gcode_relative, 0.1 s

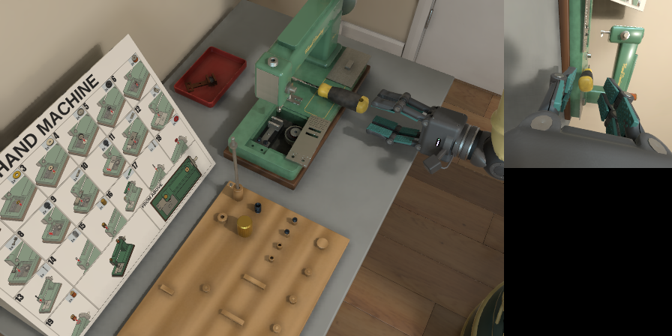R 689 -94 76, 96 -24 -11, 5 -23 97, 50. Base. Camera 727 605 840, 17 -54 -82, -96 -29 -1

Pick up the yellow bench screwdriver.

G91 G1 X0.1 Y-4.9 Z-2.9 A-4.3 B0.2 C0.8 S49.7
